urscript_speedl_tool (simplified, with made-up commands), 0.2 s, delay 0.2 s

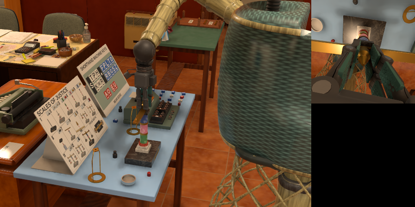R -28 742 1583, 1 100 0, 38 0 92, 21. Base. Camera 997, 1 42 91, 100 -3 0

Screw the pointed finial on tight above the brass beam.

speedl(in_tool([0.000, 0.000, 0.000, 0.02, -0.03, 1.93]), a=5)
rq_move(229)
set_base([0.000, 0.000, 0.00])
